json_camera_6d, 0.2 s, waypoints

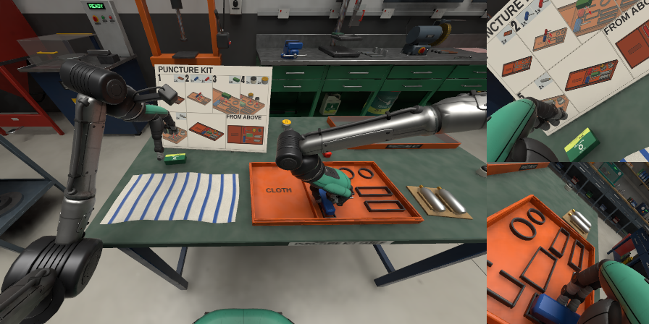R 227 100 447, 17 75 65, 99 -11 -13, 19, tips 14 30 125, 24 63 125, 6 64 125, -11 43 56, -22 42 51. L -218 -57 467, 0 72 69, 0 69 -72, 96, tips 15 12 123, 21 -106 124, 4 -106 125, -13 -107 122, -28 -104 102. Base. Head 0 34. Camera 1264, 0 -72 -69
{"right": {"position": [0.227, 0.100, 0.447], "rotation": [0.024, -0.657, 0.753, 0.986, -0.110, -0.128], "gripper": 0.019, "thumb": [0.014, 0.030, 0.125], "index": [0.024, 0.063, 0.125], "middle": [0.006, 0.064, 0.125], "ring": [-0.011, 0.043, 0.056], "little": [-0.022, 0.042, 0.051]}, "left": {"position": [-0.218, -0.057, 0.467], "rotation": [1.000, 0.001, -0.001, -0.001, 0.692, -0.722], "gripper": 0.096, "thumb": [0.015, 0.012, 0.123], "index": [0.021, -0.106, 0.124], "middle": [0.004, -0.106, 0.125], "ring": [-0.013, -0.107, 0.122], "little": [-0.028, -0.104, 0.102]}, "base": [0.000, 0.000, 0.000], "head": [0.001, 0.599]}

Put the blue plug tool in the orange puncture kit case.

{"right": {"position": [0.231, 0.104, 0.450], "rotation": [0.021, -0.681, 0.732, 0.998, -0.026, -0.052], "gripper": 0.004, "thumb": [0.019, 0.058, 0.114], "index": [0.021, 0.048, 0.119], "middle": [0.005, 0.052, 0.119], "ring": [-0.010, 0.043, 0.056], "little": [-0.022, 0.042, 0.051]}, "left": {"position": [-0.218, -0.057, 0.467], "rotation": [1.000, 0.001, -0.001, -0.001, 0.691, -0.723], "gripper": 0.096, "thumb": [0.015, 0.012, 0.123], "index": [0.021, -0.106, 0.124], "middle": [0.004, -0.106, 0.125], "ring": [-0.013, -0.107, 0.122], "little": [-0.028, -0.104, 0.102]}, "base": [0.000, 0.000, 0.000], "head": [0.001, 0.598]}
